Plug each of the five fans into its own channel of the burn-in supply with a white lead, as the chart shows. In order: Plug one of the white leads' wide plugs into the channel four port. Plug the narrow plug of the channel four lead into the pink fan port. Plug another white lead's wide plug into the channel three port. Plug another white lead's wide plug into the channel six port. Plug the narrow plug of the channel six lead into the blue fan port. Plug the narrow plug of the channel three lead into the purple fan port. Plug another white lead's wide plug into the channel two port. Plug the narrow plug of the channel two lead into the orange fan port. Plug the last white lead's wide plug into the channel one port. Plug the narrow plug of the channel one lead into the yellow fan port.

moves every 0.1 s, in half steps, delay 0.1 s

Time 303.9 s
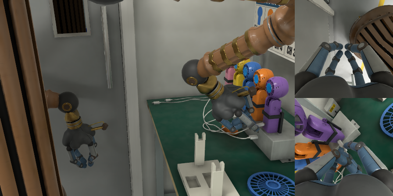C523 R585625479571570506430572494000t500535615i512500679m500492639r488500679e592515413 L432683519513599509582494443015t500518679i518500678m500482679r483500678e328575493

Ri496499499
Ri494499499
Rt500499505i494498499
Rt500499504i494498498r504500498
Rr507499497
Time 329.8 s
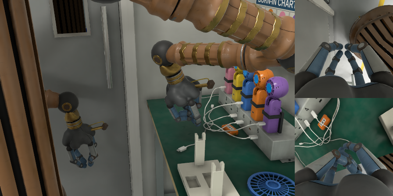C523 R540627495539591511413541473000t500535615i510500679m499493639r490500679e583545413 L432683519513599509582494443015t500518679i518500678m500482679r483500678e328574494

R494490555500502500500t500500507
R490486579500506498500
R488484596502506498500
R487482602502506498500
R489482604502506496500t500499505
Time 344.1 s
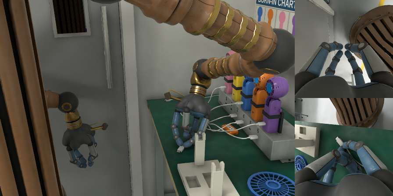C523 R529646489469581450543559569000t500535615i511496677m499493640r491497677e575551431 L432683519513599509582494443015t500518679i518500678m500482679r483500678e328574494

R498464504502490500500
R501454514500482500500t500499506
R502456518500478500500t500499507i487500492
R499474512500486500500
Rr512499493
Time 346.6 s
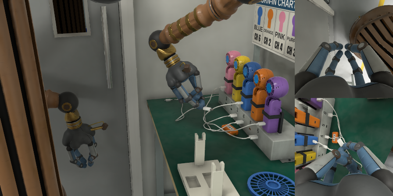C523 R547620516552581474427559535000t500534614i509499677m499493640r489499678e569512465 L432683519513599509582494443015t500518679i518500678m500482679r483500678e328575493

R532486551502446500500
R538496558502450500500
R549508567502454500500
R554524571502466500500e498500502
R555538567504478500500e493518507
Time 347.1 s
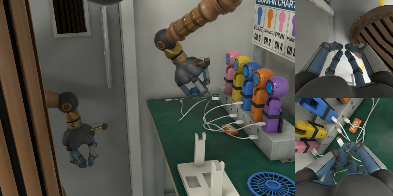C523 R559620534559581500419559497000t500535614i509499677m499492639r489499678e570506464 L432683519513599509582494443015t500518679i518500678m500482679r483500678e328575493

R544554550504486500500e489534509
R529564529502492500500
R515560512502496500500
R508548501504498500500
R502528498
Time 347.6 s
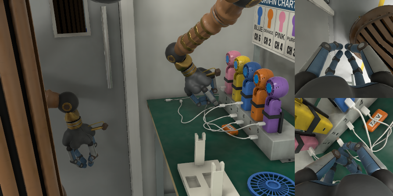C523 R568635544559581506420559489000t500535614i509499677m499493640r489499678e567514467 L432683519513599509582494443015t500518679i518500678m500482679r483500678e328574493

R500508496
hold
hold
hold
hold
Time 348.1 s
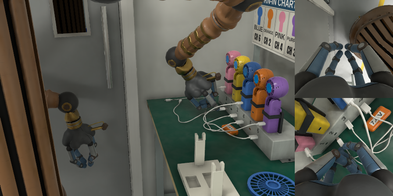C523 R568637544559580507420559490000t500535614i509499677m499492639r489499678e566517467 L432683519513599509582494443015t500518679i518500678m500482679r483500678e328574493

hold
R508500497
R516502496
R516502496
R512500499
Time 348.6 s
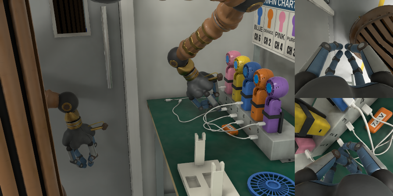C523 R570638544559580507420559490000t500535614i509499677m499493640r489499678e567517466 L432683519513599509582494443015t500518679i518500678m500482679r483500678e328574493

R508498499
hold
hold
hold
R502496498
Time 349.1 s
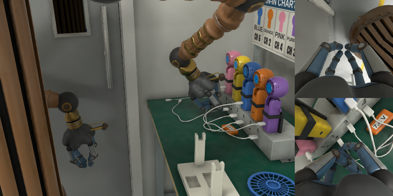C523 R571638544559580507420559490000t500535614i509499677m499492639r489499678e567518466 L432683519513599509582494443015t500518679i518500678m500482679r483500678e328574493

hold
R504498498
hold
R502500498
R502502500
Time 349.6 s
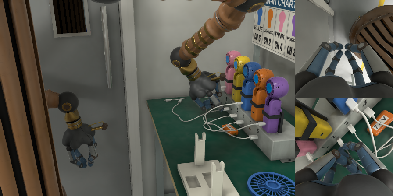C523 R572637544559580507420559490000t500535614i509499677m499492640r489499678e568517465 L432683519513599509582494443015t500518679i518500678m500482679r483500678e328574493

R502504500
R502504500
R502500500
R504496498e497494506
R506494497
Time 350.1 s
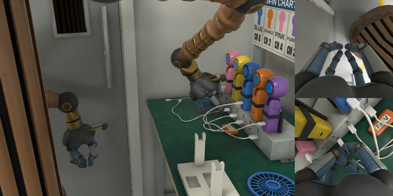C523 R573639545559581507420559490000t500534614i509499677m499493640r489499678e567518465 L432683519513599509582494443015t500518679i518500678m500482679r483500678e328574493

R506494497
R508496495
R508496497
R506498497
hold
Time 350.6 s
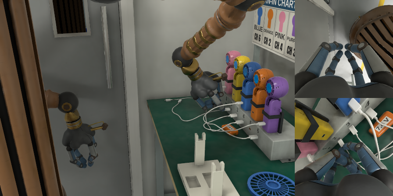C523 R574638545559581507420559490000t500535614i509500677m499492639r489500678e568517466 L432683519513599509582494443015t500518679i518500678m500482679r483500678e328574493

hold
R504498496
R506496497
R508496497
R510496497
R510498497
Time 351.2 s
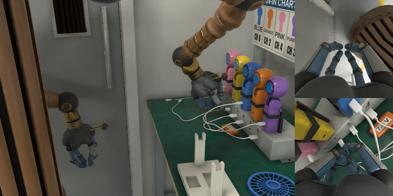C523 R574637545559581507420559490000t500535614i509501677m499493640r489501678e568517465 L432683519513599509582494443015t500518679i518500678m500482679r483500678e328574493

R512498497
R514500497t500499506
R514500497t500500507
R514500497
hold
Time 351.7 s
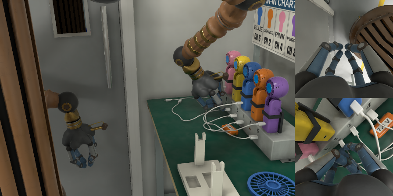C523 R575637545558581507420559490000t500535614i509503677m499492639r489503678e568516465 L432683519513599509582494443015t500518679i518500678m500482679r483500678e328575493

Rt500499507i488495492
Rt500499505i488494493r512494493
hold
R508502495
R502502496
R499504494
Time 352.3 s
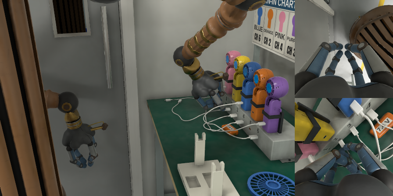C523 R575637545558581507420559490000t500535614i509502677m499493640r489503678e568516465 L432683519513599509582494443015t500518679i518500678m500482679r483500678e328575493

R497504494
hold
hold
hold
Ri506500501r494500501
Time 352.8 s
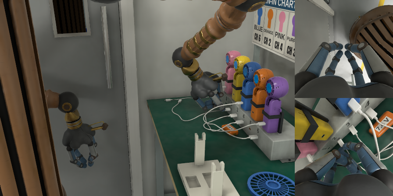C523 R574638545559581507420559490000t500535615i509499677m499493640r489500678e568517465 L432683519513599509582494443015t500518679i518500678m500482679r483500678e328574493

hold
Rt500499505
Ri506500501r494499501
Rt500499506i506500500r494498500
Rt500499507i506500500r494497500
Ri503500499r494498500
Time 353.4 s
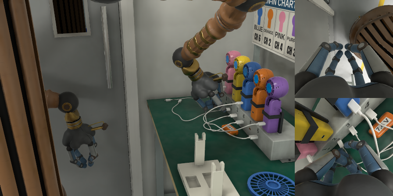C523 R574638545559580507420559490000t500535614i516499677m499493639r483500678e568517465 L432683519513599509582494443015t500518679i518500678m500482679r483500678e328574493

Ri501500500r497500500
Ri500501501r500502500
Rt500499505r502502501
hold
Ri500500501
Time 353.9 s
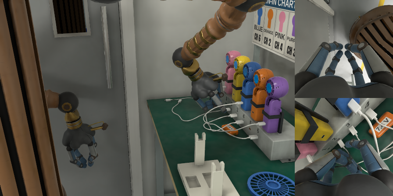C523 R574638545559580507420559490000t500535615i520500678m499493640r479500679e568517465 L432683519513599509582494443015t500518679i518500678m500482679r483500678e328574493

R500500498
R496506498500502498500t500499506
R494510499502504496500t500500507
R496506498
hold
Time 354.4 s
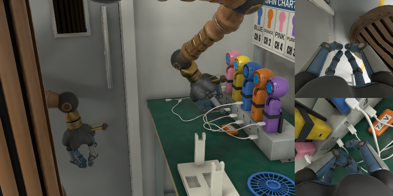C523 R573640545560579506421561492000t500535615i520500679m499493639r480500679e566519466 L432683519513599509582494443015t500518679i518500678m500482679r483500678e328574493

Rt500499507
Rt500499505
Ri494500499r506500499
hold
Ri494500499r506500499
Rt500499506i494500499r506500499
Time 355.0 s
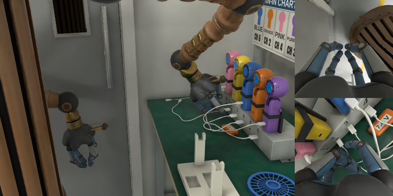C523 R574640545560579506421561492000t500535615i516500679m499493640r484500679e566519466 L432683519513599509582494443015t500518679i518500678m500482679r483500678e328574493

Rt500499507i494500499r506500499
Ri495500499r506500499
Ri498500500r503500500
Ri499500501r506500499
Rt500499505
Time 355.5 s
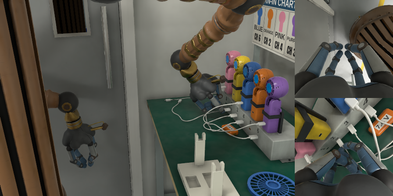C523 R573640545560579506421561492000t500535615i511500678m499493640r489500679e566519466 L432683519513599509582494443015t500518679i518500678m500482679r483500678e328574493

Rr506500499
Ri497499499
Ri495499497r504500498
Rt500499506i492498496r501499498
Rt500499507i490498495r495499501
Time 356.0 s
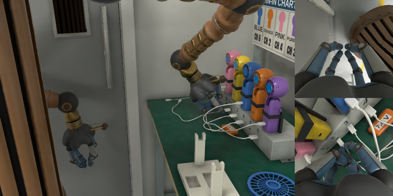C523 R573640545560579506421561492000t500535615i512501680m499493640r492500680e566519466 L432683519513599509582494443015t500518679i518500678m500482679r483500678e328574493

R504498500i489497494r494499501
R506496499i489497493r495499500
R508494499i493498495r499498499
R508494501t500499505i497498498r505498497
R510496501500500500500i502497501r509498497
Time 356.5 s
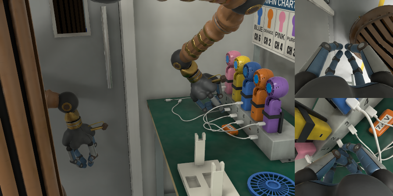C523 R574639545560580506421561491000t500535615i505500676m499493640r483500680e566519466 L432683519513599509582494443015t500518679i518500678m500482679r483500678e328574493

R512498501
R514498499
R516498498
R516498498t500499507i503497502r505498498
R518498498i504494503r508495496
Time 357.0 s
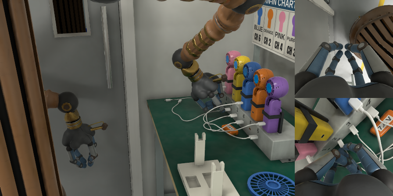C523 R575639546560580506421560491000t500535614i508503677m499493639r487502680e567519466 L432683519513599509582494443015t500518679i518500678m500482679r483500678e328575493

Ri504490503r510492496
Ri504490503r510490495
Rt500499505i505490503r511490495
Ri504490503r511491494
hold
